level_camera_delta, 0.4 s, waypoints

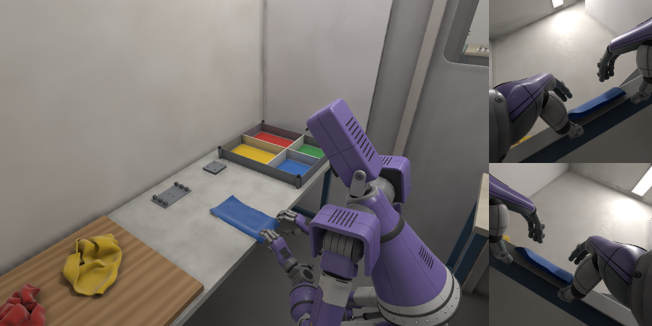R 145 960 1020, -87 36 34, -34 -93 12, 66, tips 15 7 124, 21 87 125, 4 88 125, -13 88 121. L 76 957 926, -57 37 74, 22 93 -29, 66, tips 15 -7 125, 21 -87 126, 4 -87 125, -12 -88 122. Base. Camera 1760, -1 52 85, 100 2 0

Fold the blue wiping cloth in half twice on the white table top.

R475514515500500500501t500500500i500500500m500500500r500500500 L477515520500500500501t500500500i500500500m500500500r500500500 B500500500
